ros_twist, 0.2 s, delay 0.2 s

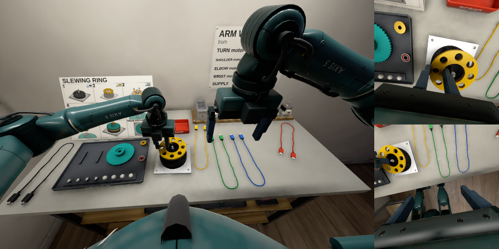R 327 -133 255, 0 0 -100, 0 -100 0, 110. L 445 76 86, -1 0 -100, -9 -100 0, 30. Base. Camera 113 -5 488, 75 -4 -66, -6 -100 0

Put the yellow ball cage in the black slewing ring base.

right_twist: {linear: {x: 0.000, y: 0.000, z: 0.000}, angular: {x: 0.00, y: 0.00, z: 0.00}}
right_gripper: {position: 0.110}
left_twist: {linear: {x: 0.000, y: 0.001, z: -0.035}, angular: {x: 0.00, y: 0.00, z: 0.00}}
left_gripper: {position: 0.020}
cmd_vel: {linear: {x: 0.000, y: 0.000}, angular: {z: 0.00}}
